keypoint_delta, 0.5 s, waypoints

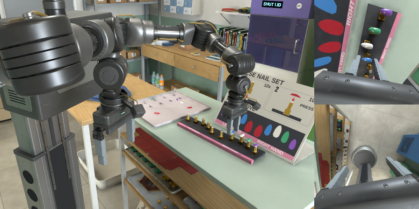R -106 392 612, 0 100 0, -49 0 -87, 110. L 317 572 1026, 0 100 0, -77 0 -64, 37. Base. Camera 1489, 0 40 92, 100 1 0

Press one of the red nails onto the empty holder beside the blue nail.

R500500500 L484489518494500500503500503 B500500500
